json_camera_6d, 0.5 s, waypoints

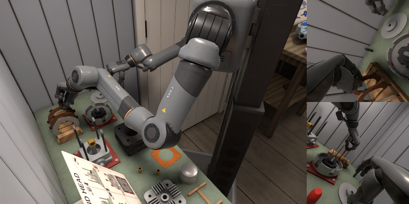R -212 -87 1092, -44 79 43, -80 -13 -58, 64, tips 17 6 124, 27 86 125, 6 87 125, -13 40 67. L -368 15 931, -42 83 36, 56 55 -63, 0, tips 16 -40 123, 24 -54 124, 6 -54 125, -13 -41 61. Base. Camera 743, -2 -75 -66
{"right": {"position": [-0.212, -0.087, 1.092], "rotation": [0.409, 0.597, -0.690, -0.801, -0.128, -0.585], "gripper": 0.064, "thumb": [0.017, 0.006, 0.124], "index": [0.027, 0.086, 0.125], "middle": [0.006, 0.087, 0.125], "ring": [-0.013, 0.040, 0.067]}, "left": {"position": [-0.368, 0.015, 0.931], "rotation": [0.720, 0.058, 0.691, 0.555, 0.548, -0.625], "gripper": 0.000, "thumb": [0.016, -0.040, 0.123], "index": [0.024, -0.054, 0.124], "middle": [0.006, -0.054, 0.125], "ring": [-0.013, -0.041, 0.061]}, "base": [0.000, 0.000, 0.000]}

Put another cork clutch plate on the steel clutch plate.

{"right": {"position": [-0.212, -0.087, 1.092], "rotation": [0.409, 0.597, -0.690, -0.801, -0.128, -0.585], "gripper": 0.064, "thumb": [0.017, 0.006, 0.124], "index": [0.027, 0.087, 0.125], "middle": [0.006, 0.087, 0.125], "ring": [-0.013, 0.041, 0.066]}, "left": {"position": [-0.363, -0.023, 0.901], "rotation": [0.724, 0.075, 0.686, 0.548, 0.542, -0.637], "gripper": 0.000, "thumb": [0.021, -0.068, 0.110], "index": [0.023, -0.041, 0.119], "middle": [0.006, -0.040, 0.117], "ring": [-0.013, -0.042, 0.057]}, "base": [0.000, 0.000, 0.000]}
